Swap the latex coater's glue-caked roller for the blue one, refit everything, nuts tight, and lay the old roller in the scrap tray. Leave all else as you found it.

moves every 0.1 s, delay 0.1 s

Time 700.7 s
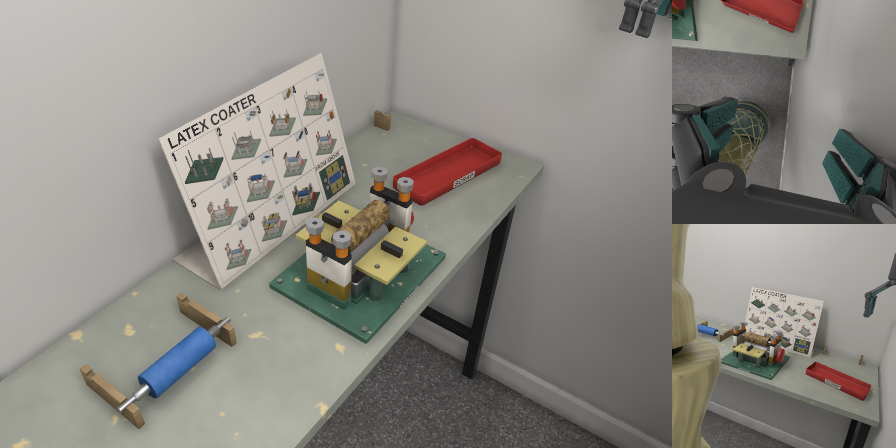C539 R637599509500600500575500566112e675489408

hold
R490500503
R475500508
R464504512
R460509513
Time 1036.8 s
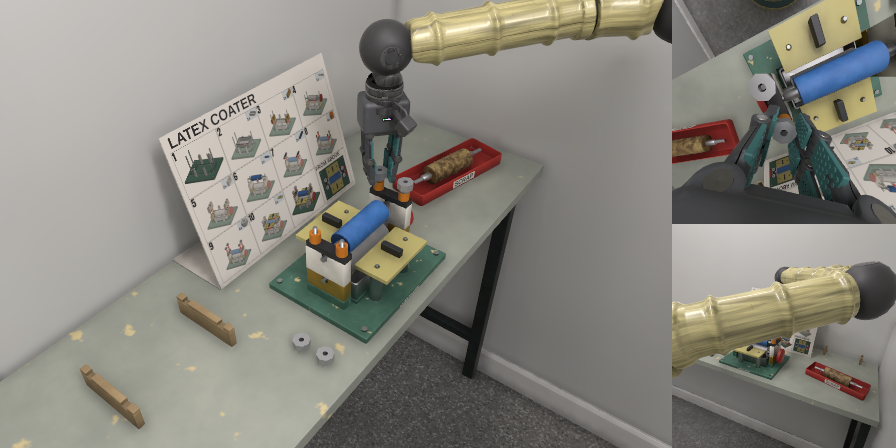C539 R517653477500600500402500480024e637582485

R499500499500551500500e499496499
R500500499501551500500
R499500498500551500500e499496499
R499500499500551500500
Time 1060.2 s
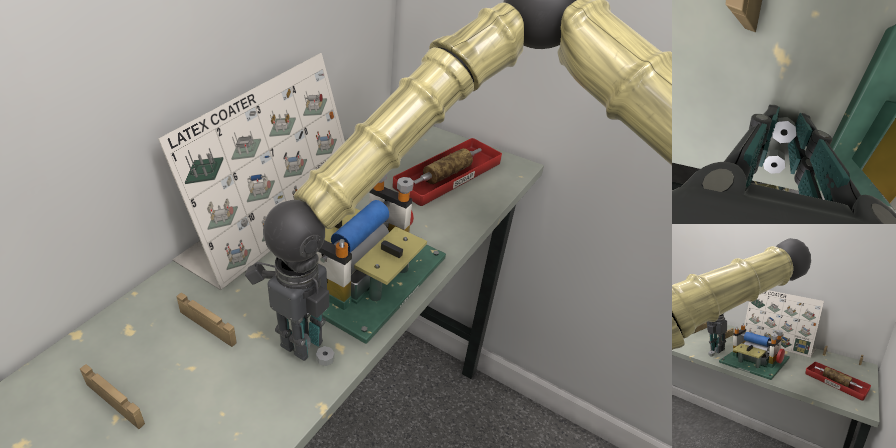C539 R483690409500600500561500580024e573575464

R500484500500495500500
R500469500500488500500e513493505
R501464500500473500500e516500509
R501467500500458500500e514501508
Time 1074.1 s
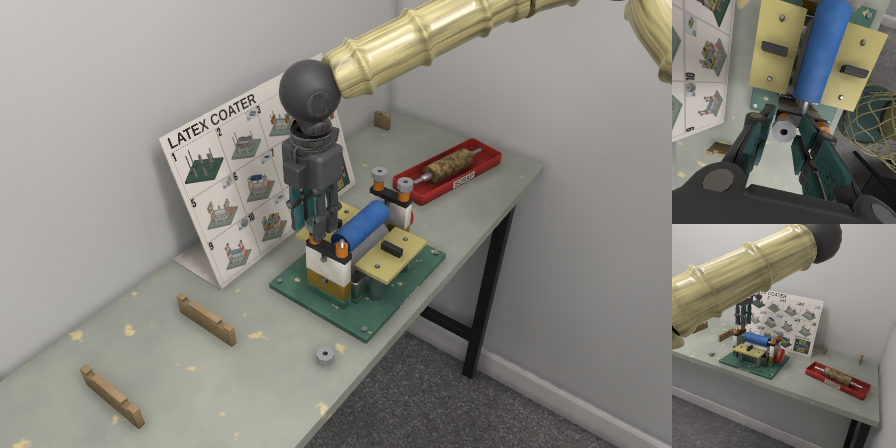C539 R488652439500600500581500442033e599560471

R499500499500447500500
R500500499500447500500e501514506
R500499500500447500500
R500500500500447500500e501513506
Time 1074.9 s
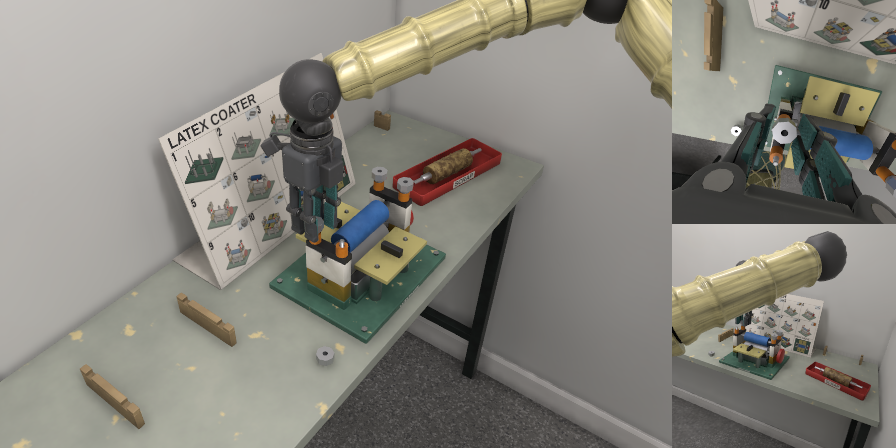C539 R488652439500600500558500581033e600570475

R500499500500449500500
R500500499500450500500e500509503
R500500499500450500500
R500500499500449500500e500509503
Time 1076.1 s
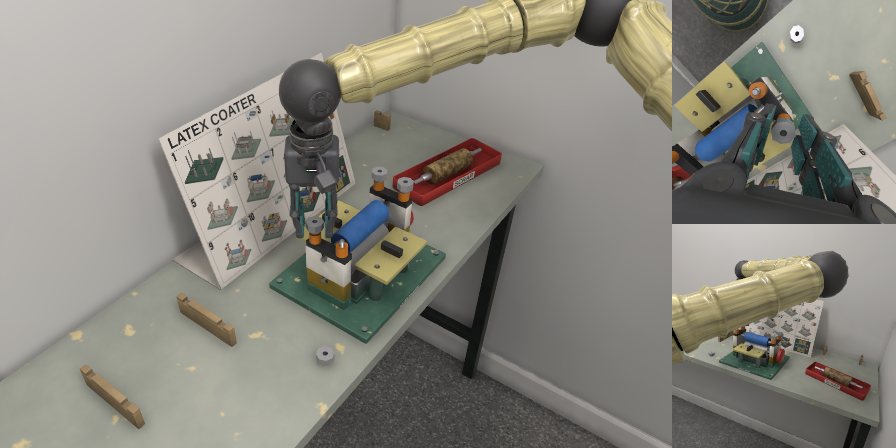C539 R488652439500600500401500490033e601580479

R500500499500449500500
R500500500500449500500e500507502
R500499500500449500500
R500500500500449500500e500508502
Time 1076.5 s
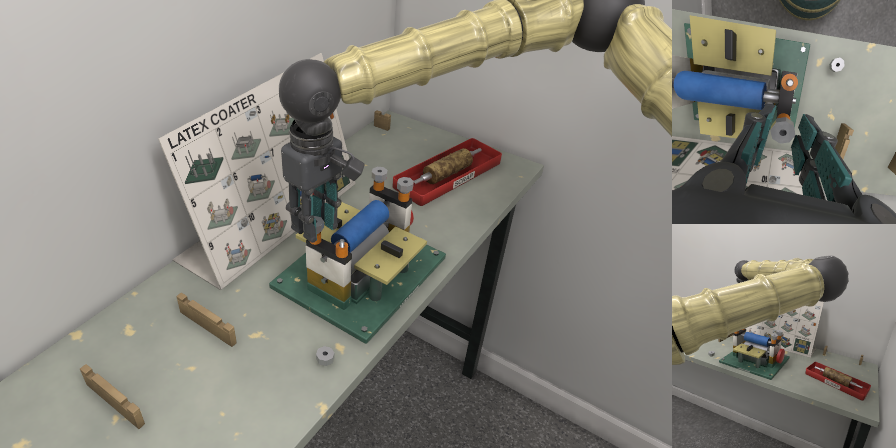C539 R489652439500600500428500430033e601583480

R500500499500450500500
R501500499500465500500
R500499499500485500500
hold
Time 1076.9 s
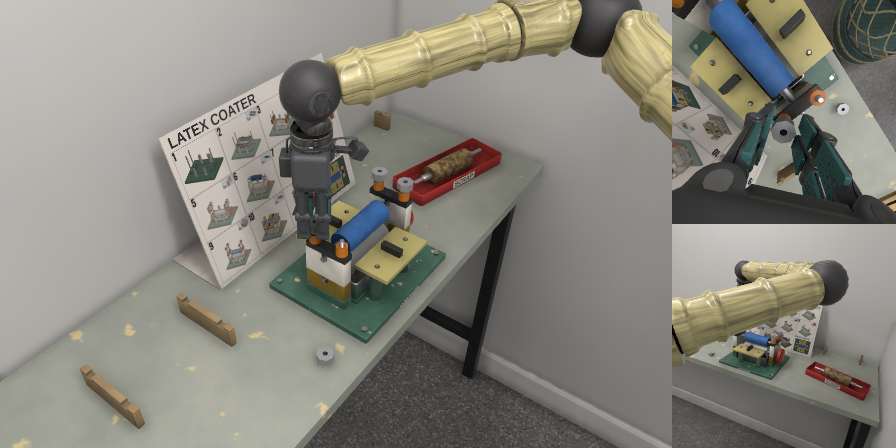C539 R489652439500600500497500400033e601585480

hold
R500500500500502500466
R500500500500506500500
R500499499500523500500e500500500
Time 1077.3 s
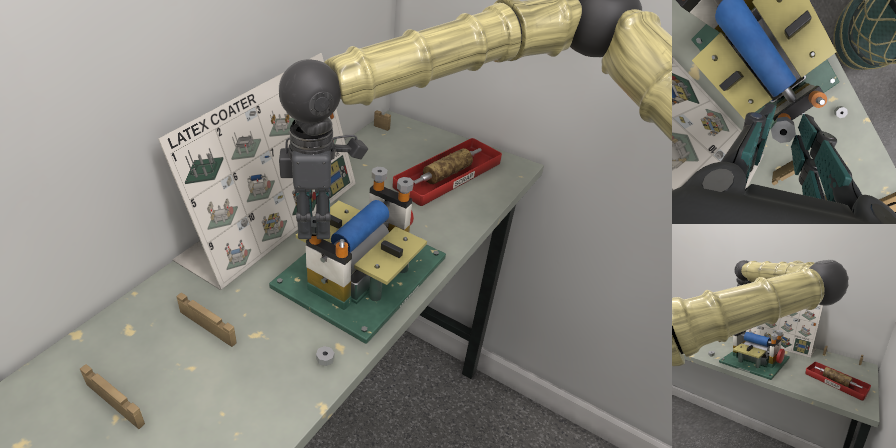C539 R489652439500600500499500400029e601585480

R500499499500541500500
R499499498500549500500e499497499
R499499498501551500500
R499499498500551500500
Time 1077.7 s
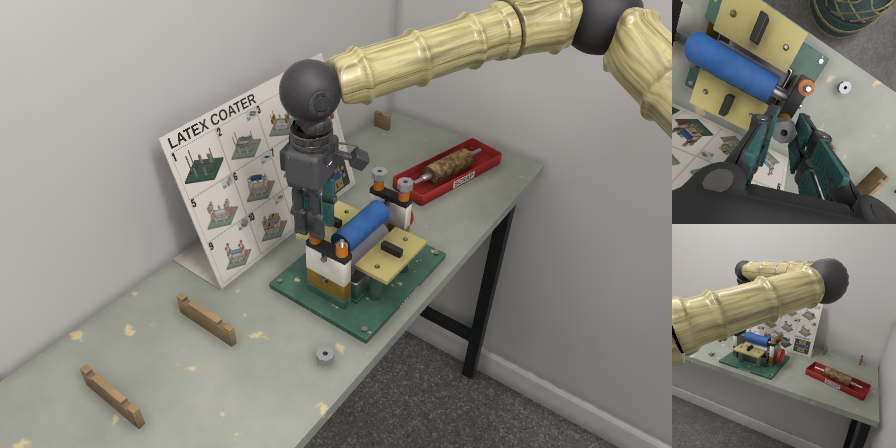C539 R489652439500600500450500413024e601584480

R499499498500551500500e499494498
R499499498501551500500
R499499498501551500500e498495498
R499499498500551500500
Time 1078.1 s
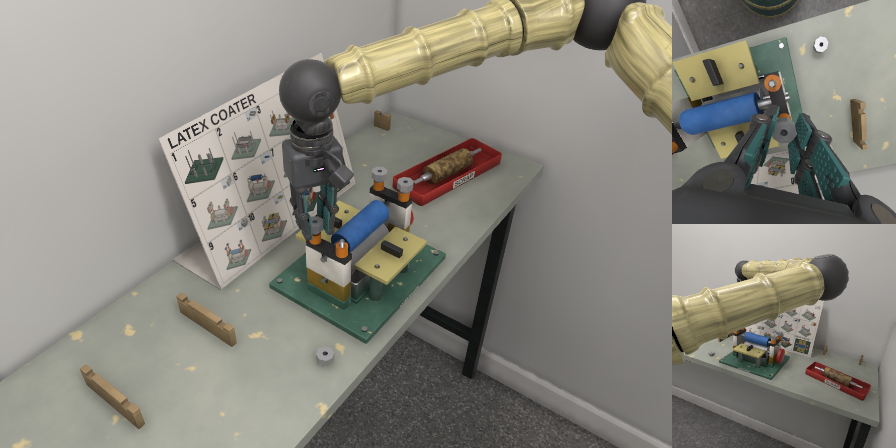C539 R489652439500600500407500463024e601581479

R499499498500551500500e499494498
R499499498501551500500
R499499498500551500500e500493498
R499499498500551500500
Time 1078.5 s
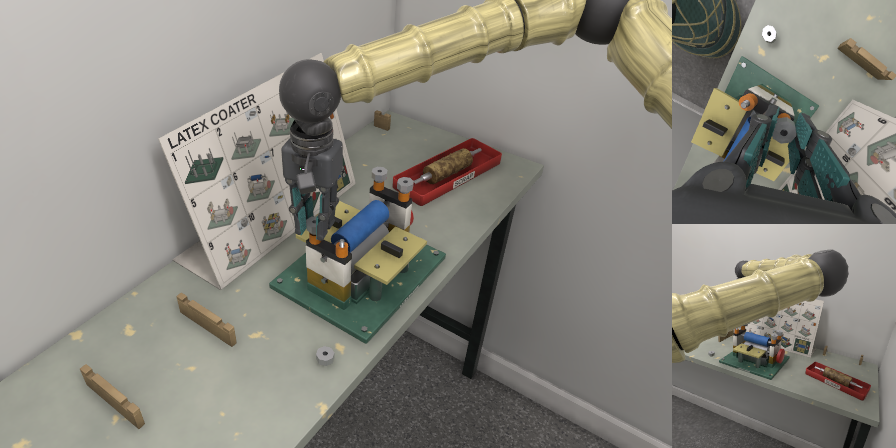C539 R489652439500600500411500546024e601578478

R499499498500551500500e500493498
R499499498501551500500
R499499499501551500500e499492497
R499499499501551501500
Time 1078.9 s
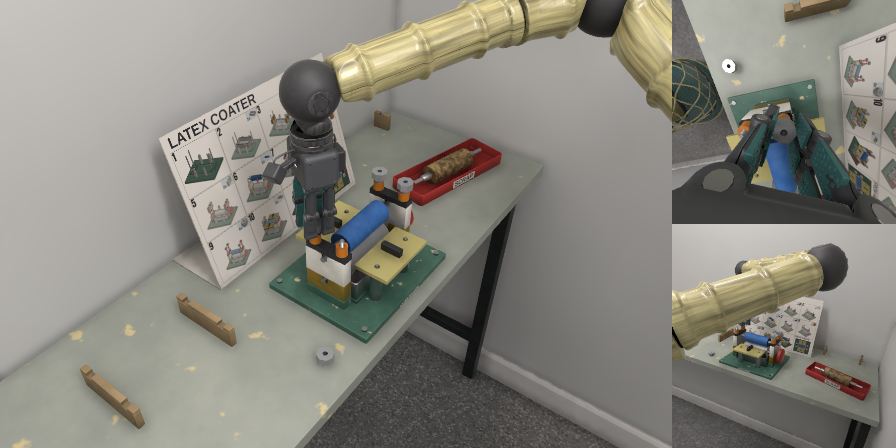C539 R489653439501600500468501595024e601575477

R499499499501551501500e500492497
R499499499501551500500
R499499499501551500500e500491497
R499499499501551500500
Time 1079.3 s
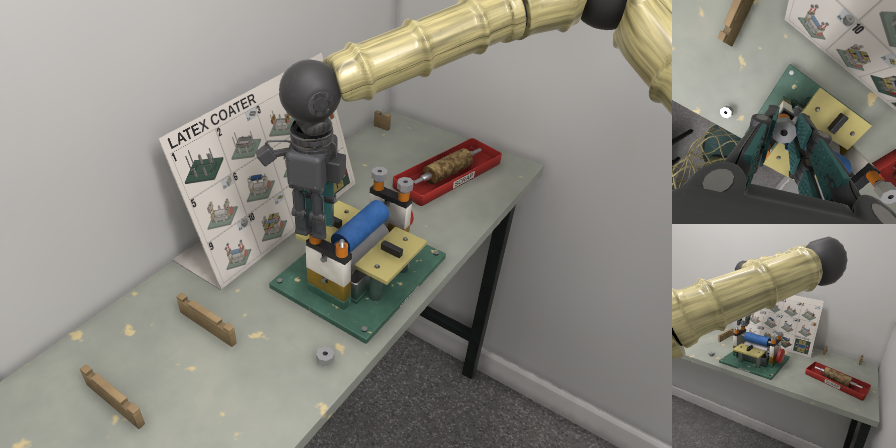C539 R489653439500600499543500590024e601571476

R500499499501551500500e499490496
R500499499501551500500
R500499499501551500500e498489495
R499499499501552500500
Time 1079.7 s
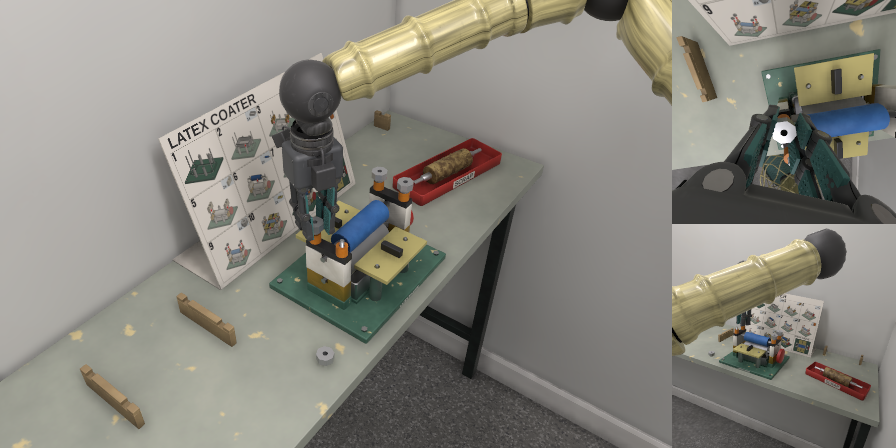C539 R489653439500600499590500544024e600567474

R499499499501553500500e498488494
R500499499501553500500
R500499499500553500500e498487493
R500499499500539500500
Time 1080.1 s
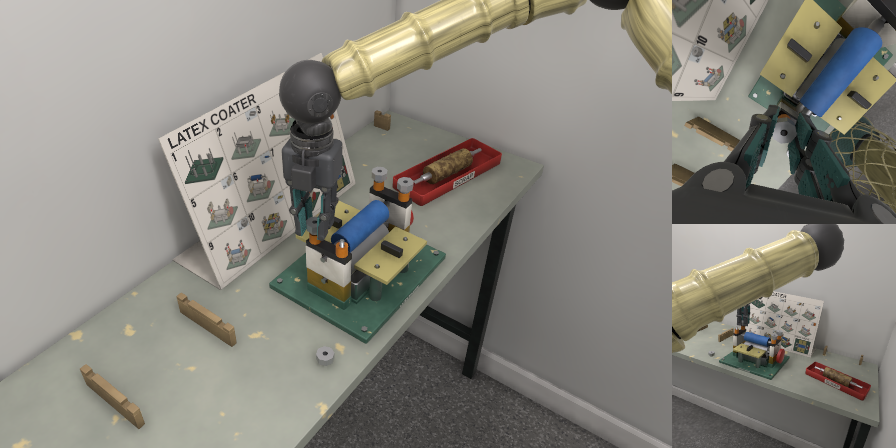C539 R489653439500600500595500468024e600562472

R500499499501518500500
hold
hold
R500499499500500500515
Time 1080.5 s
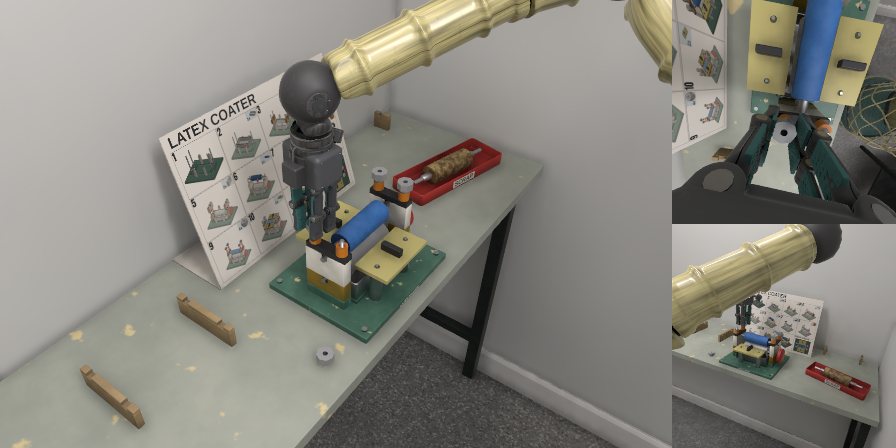C539 R489653439500600500570500429024e599559470

R500499499500498500509
R500499499500493500500
R500500500500476500500e500508504
R500500500500457500500e502514507
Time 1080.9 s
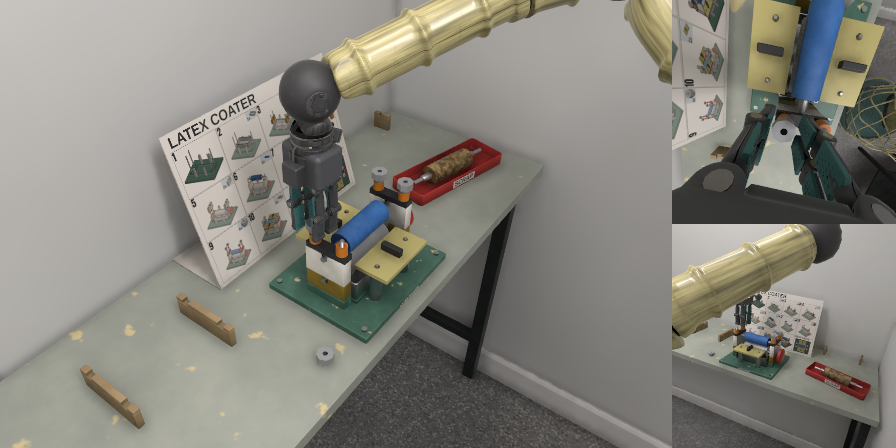C539 R488652439500600500574500432033e599559470

R500500500500448500500
R500500499500447500500e502514507
R500499499500448500500
R500501500500449500500e500512505
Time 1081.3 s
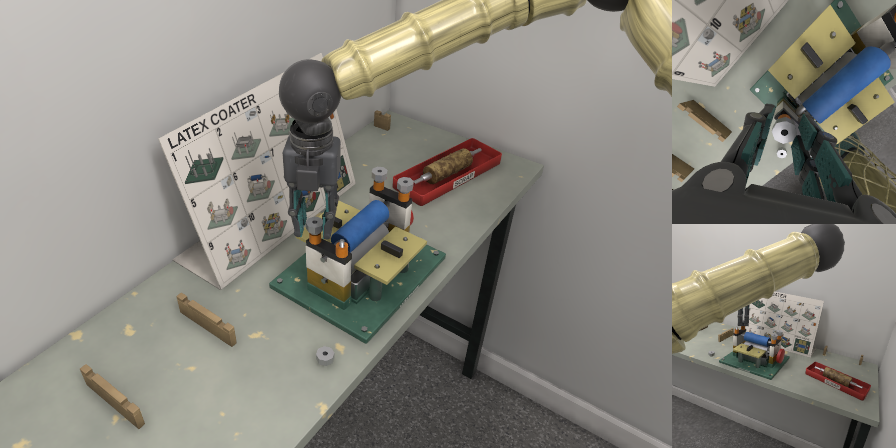C539 R488652439500600500599500487033e600565473

R500500500500449500500
R500500499500449500500e502511505
R500499499500449500500
R500500499500449500500e500510504
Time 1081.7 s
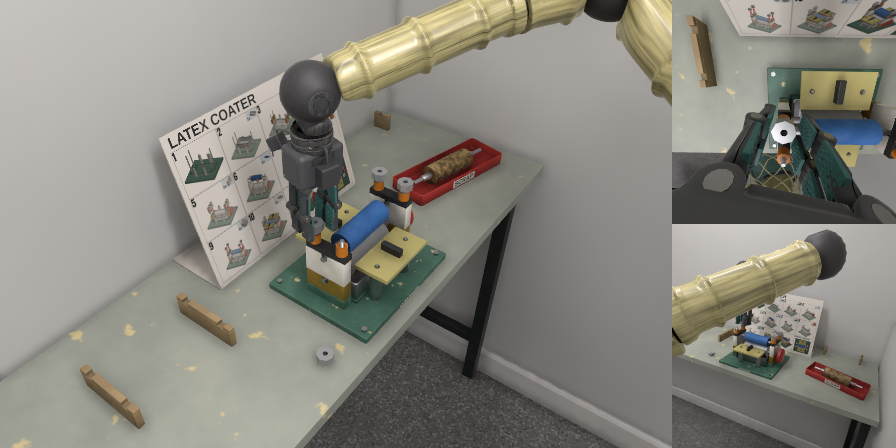C539 R489653439500600500580500560033e601569475

R500500499500449500500
R500500499500449500500e500510503
R500499499500449500500
R500500500500450500500e500510503
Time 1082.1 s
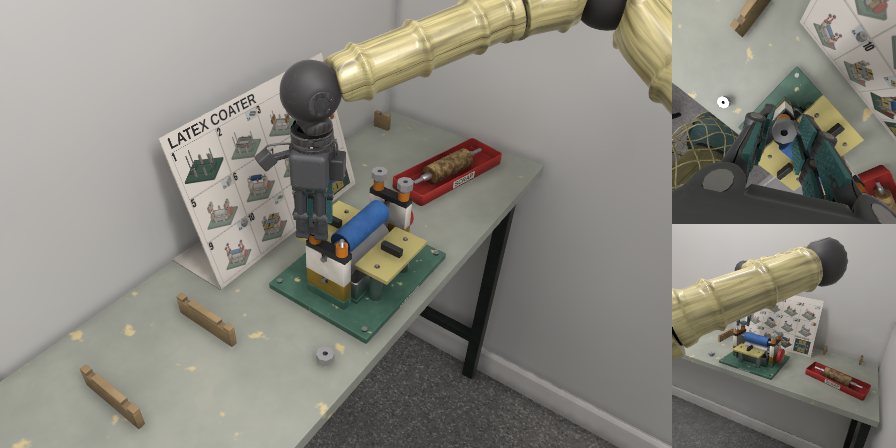C539 R489652439500600500507500600033e601573477

R500499500500449500500
R500500499500449500500e500509503
R500500499500449500500
R500500500500449500500e501508503
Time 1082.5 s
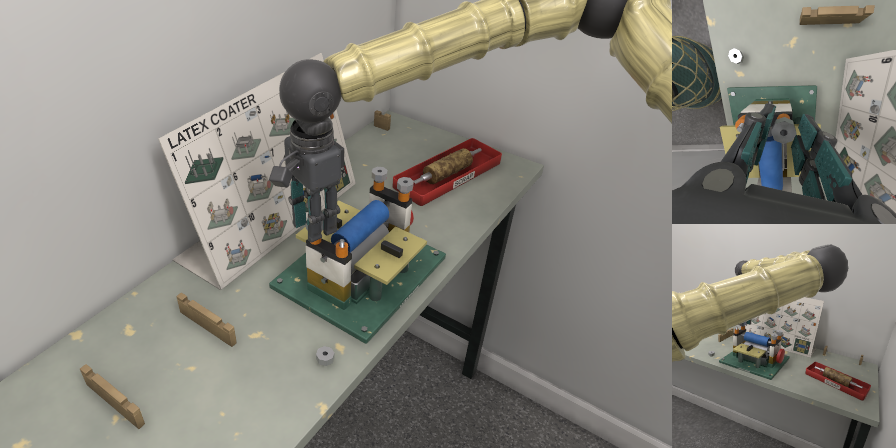C539 R489652439500600499436500577033e601577478

R500500500500449500500
R500500499500449500500e499508502
R500499499500450500500
R500499499500450500500e500507502
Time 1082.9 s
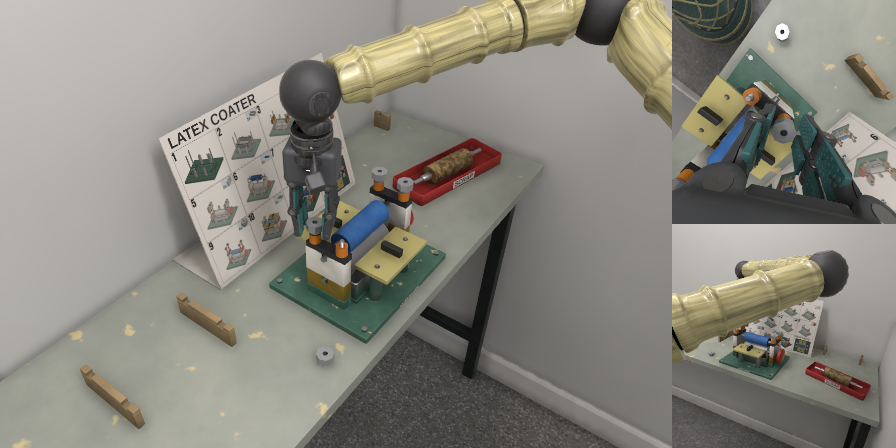C539 R489653439500600499402500520033e601580479

R500500499500449500500
R500501499500449500500e500508502
R500499499500449500500
R500500500500449500500e501507502
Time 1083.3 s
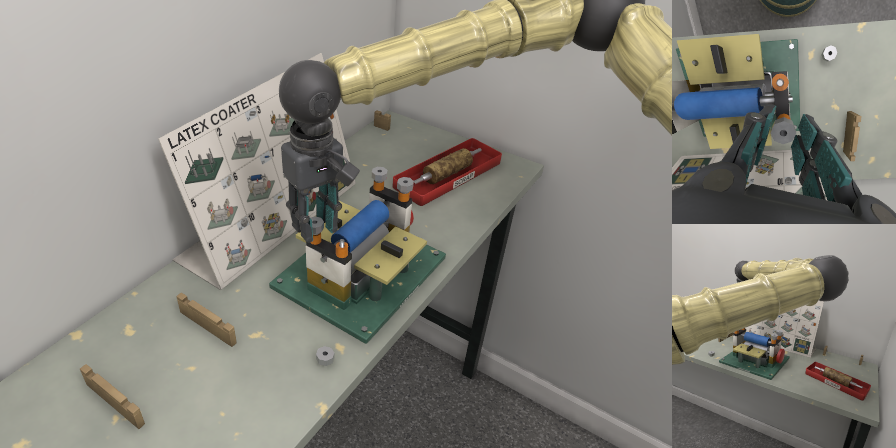C539 R489653439500600500420500439033e601583480

R500499500500449500500
R500500500500449500500e499506501
R500499499500463500500
R500500499500483500500
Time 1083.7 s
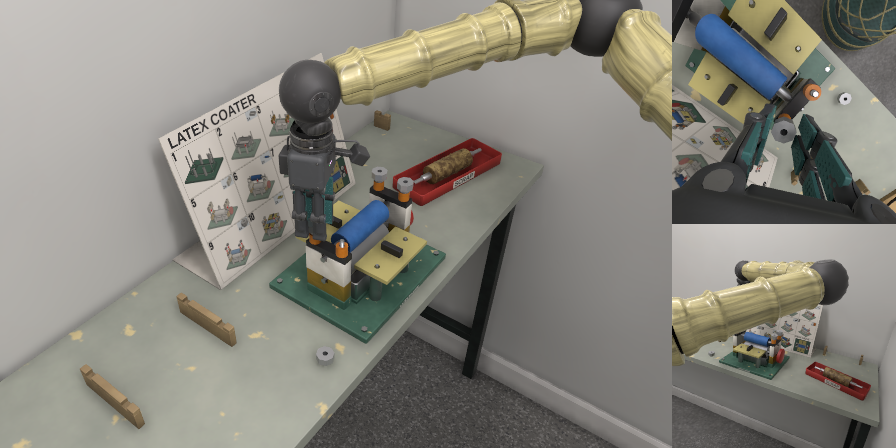C539 R489652439500600500476500403033e601585480

hold
hold
R500500499500501500466
R500500500500502500500
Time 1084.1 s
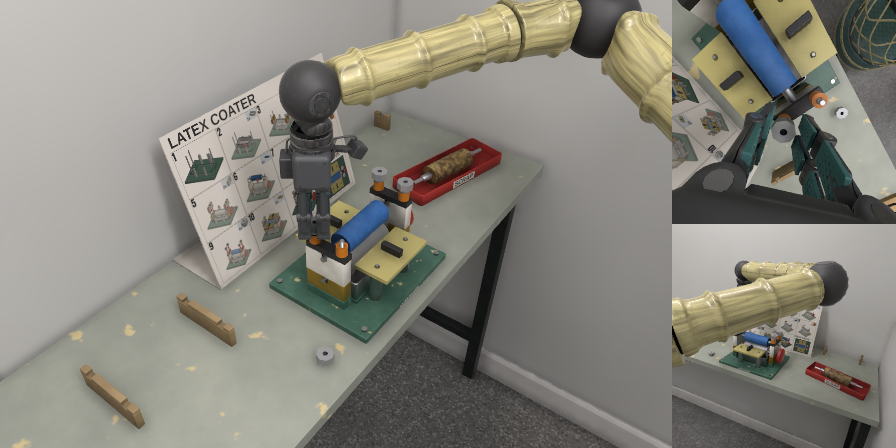C539 R489653439500600500500500400033e601585480

R500499500500506500500
R500499499500523500500e500499500
R499499498500541500500
R499499498500550500500e498495498
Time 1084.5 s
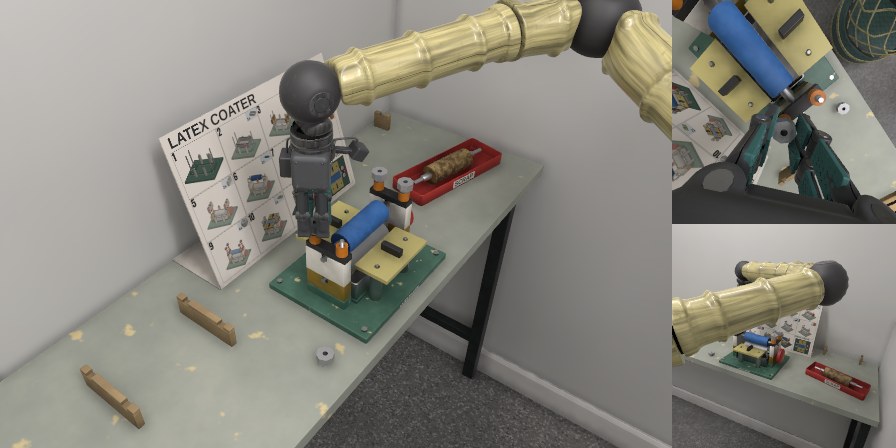C539 R489653439500600500485500401024e601585480

R499499498500551500500
R499499499501551500500e500496499
R499499499501551500500
R499499498500551500500
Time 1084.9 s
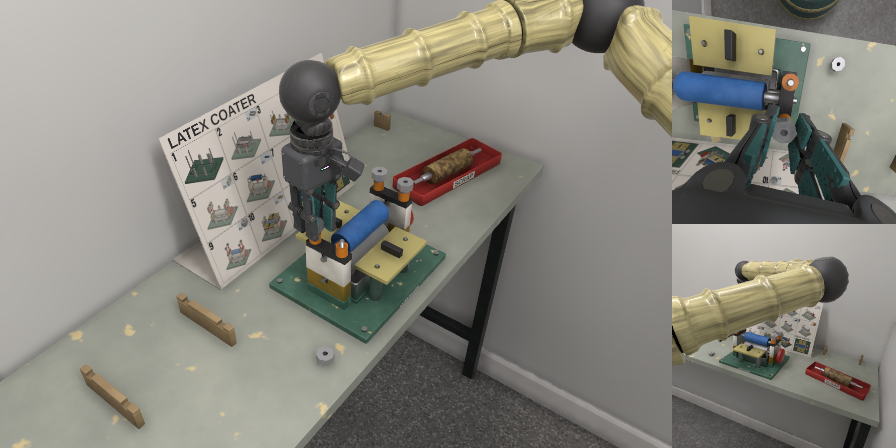C539 R489653439500600500421500438024e601583480

R499499498500551500500e499493498
R499499498501551500500
R499499498501551500500e499494498
R499499498500551500500
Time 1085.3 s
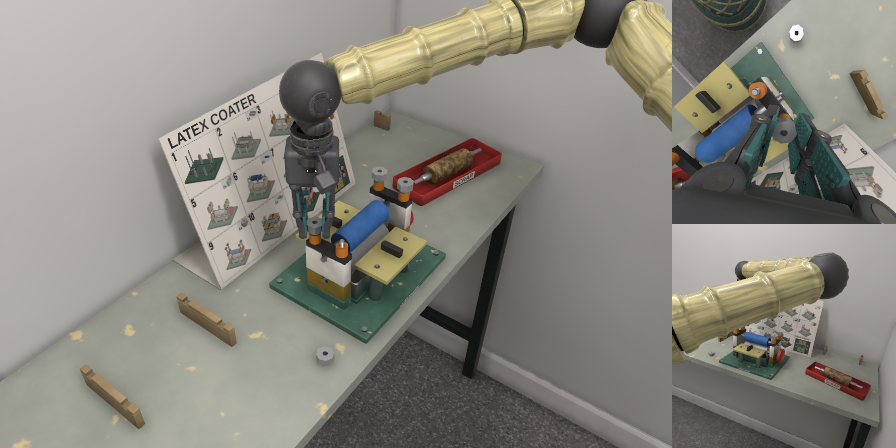C539 R489653439500600500400500501024e601580479

R499499498500551500500e500493498
R499499498500551500500
R499499498500551500500e498493497
R499499499501551500500
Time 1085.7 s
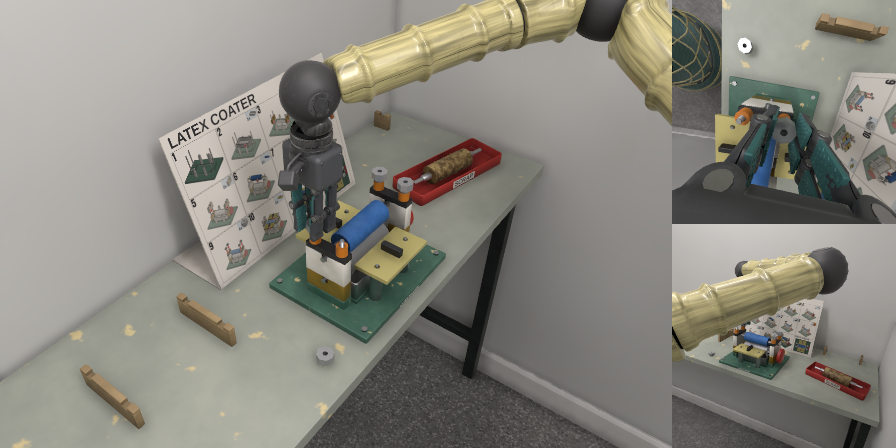C539 R489653439500600500428501570024e601577478

R499499499501551501500e501493498
R499499499501551501500
R499499499501551500500e499492497
R499499499501551500500
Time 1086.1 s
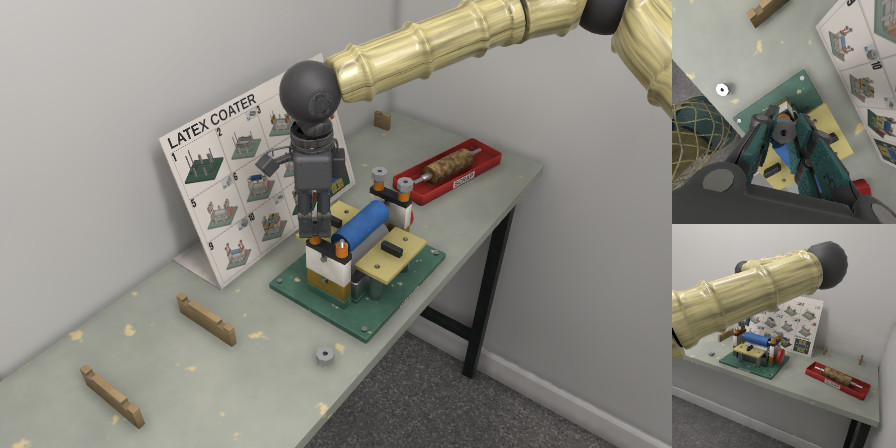C539 R489653439500600500506500600024e601574477

R499499499501551500500e499490496
R499499499501551500500
R499499499501551500500e499490496
R499499499501551500500
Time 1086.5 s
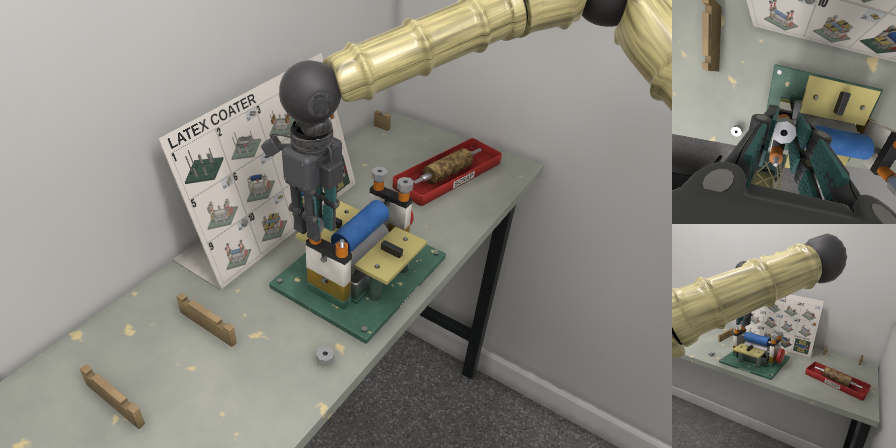C539 R489653439500600499567500574024e600570475

R500499499501552500500e499489495
R500499499501553500500
R500499499501553500500e498487494
R500499499501553500500
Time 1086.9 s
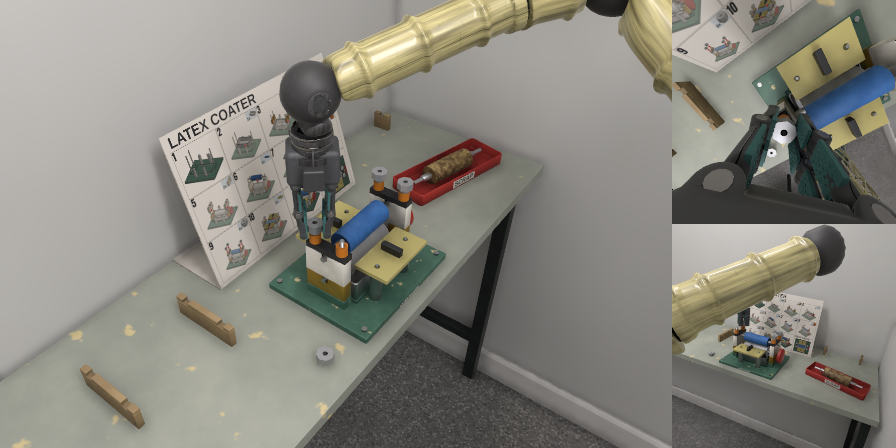C539 R489653439500600499600500496024e600565473

R500499499501539500500e498491495
R500499499501518500500
hold
hold
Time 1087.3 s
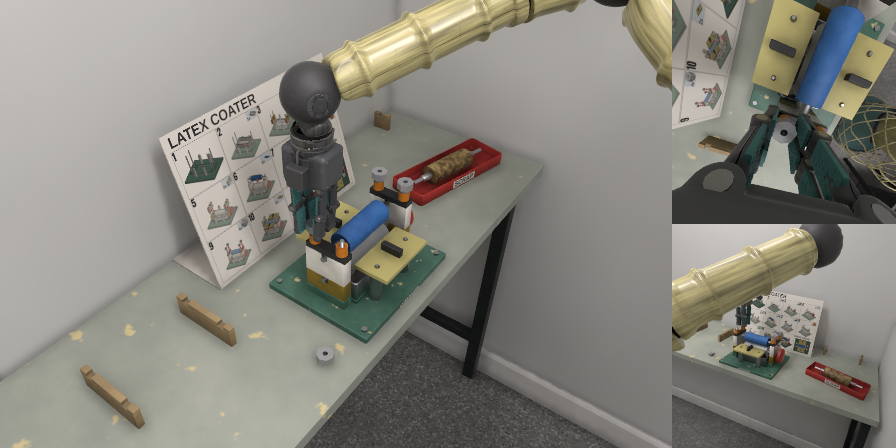C539 R489653439500600500583500444024e599562471

R500499499500498500515
R500499499500494500509
R500499499500477500500
R500500499500458500500e501510505
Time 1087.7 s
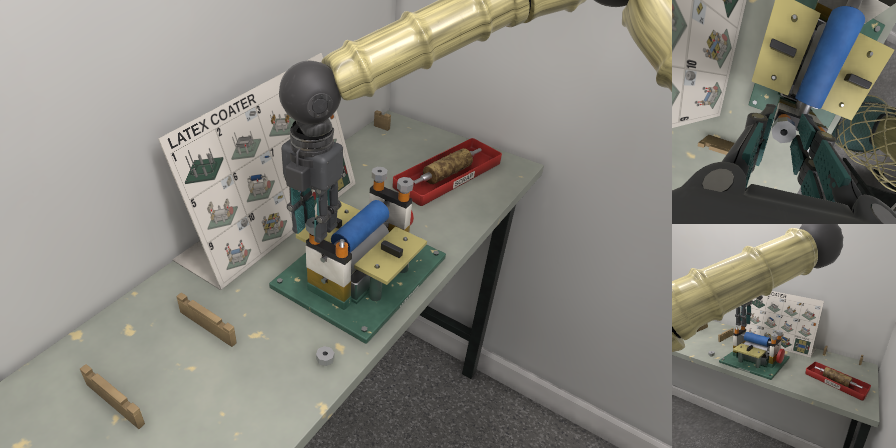C539 R489653439500600500585500447034e599562471

R500500500500450500500
R500500500500449500500e501513506
R500500499500448500500
R500500499500448500500e501512505
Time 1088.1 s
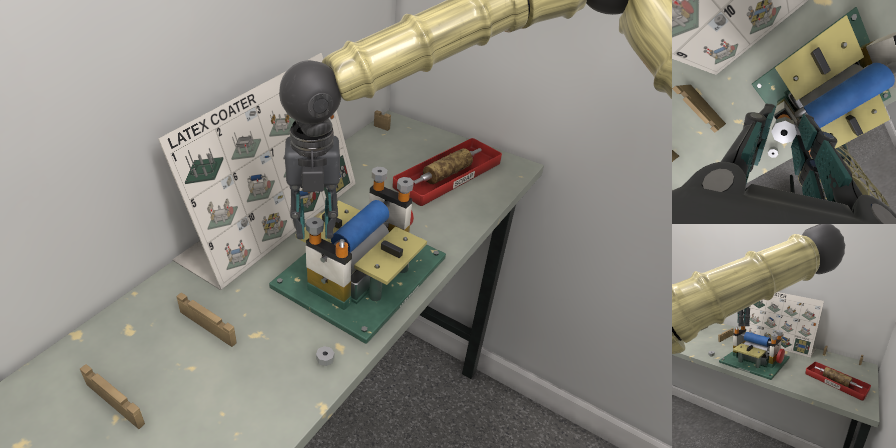C539 R489653439500600500600500503033e600566474

R500499499500448500500
R500500500500449500500e501512505
R500500500500449500500
R500501500500449499500e500510504
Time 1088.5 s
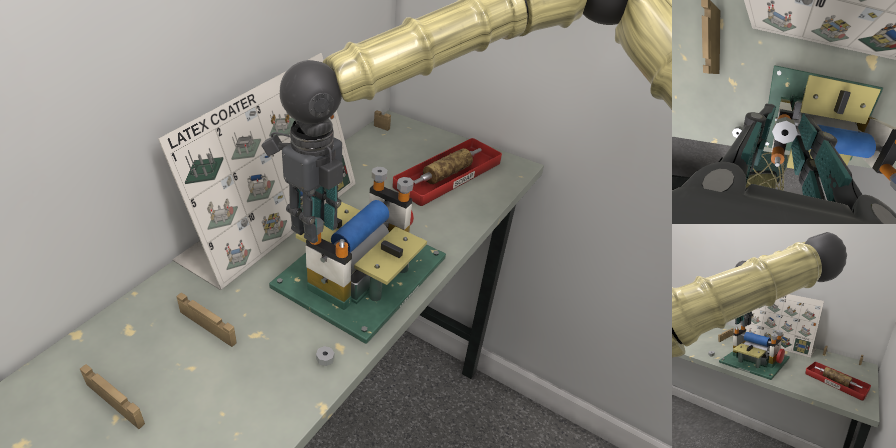C539 R488653439500600500562500579033e601571476

R500499499500448500500
R500499499500448500500e500509503
R500499499500449500500
R500500499500449500500e501509503
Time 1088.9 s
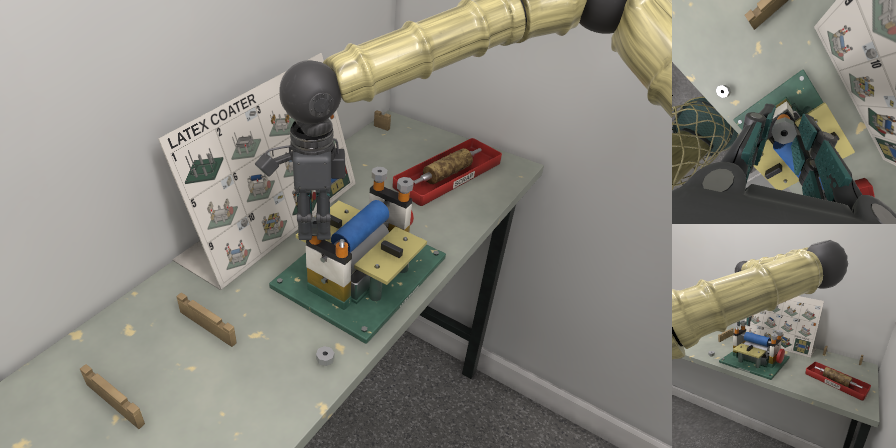C539 R489653439500600500489500599033e601575477

R500500499500449500500
R500500500500449500500e501509503
R500499500500448500500
R500501500500448500500e500508502
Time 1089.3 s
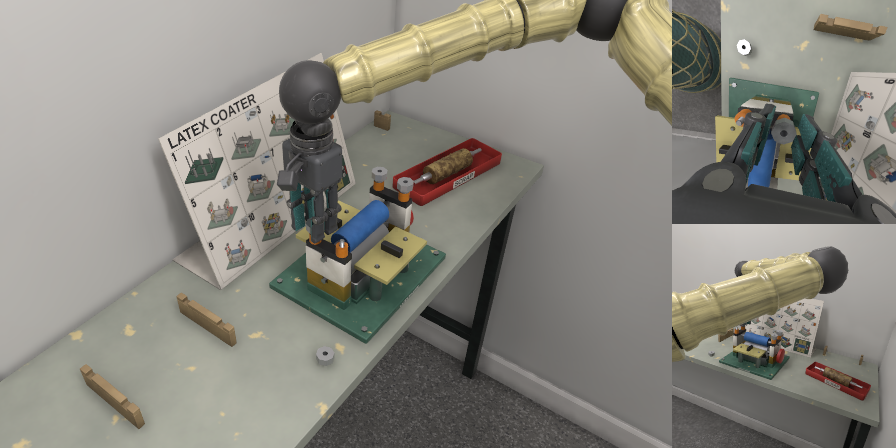C539 R489653439500600500429500571033e601578478

R500500499500448500500
R500500499500449500500e499508502
R500498499500449500500
R500500499500448500500e500507502
